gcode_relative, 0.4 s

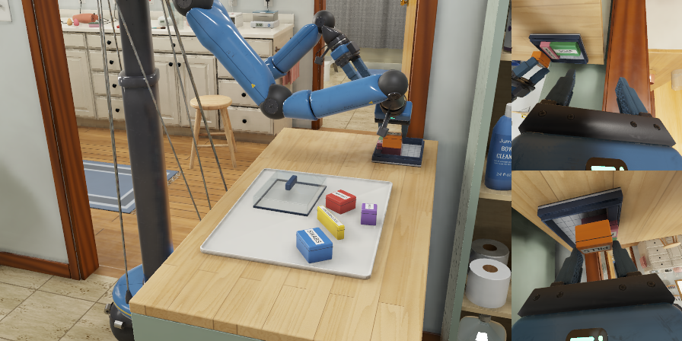R 637 -306 95, 25 60 -76, -92 39 0, 52. L 605 -39 187, 51 -39 -77, 60 80 0, 70. Base. Camera 153 -1770 611, 5 92 -39, 100 -6 -2

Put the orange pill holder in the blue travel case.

T1 G91 G1 X1.2 Y3.5 Z-18.2 A0.0 B0.0 C0.0 S35.0
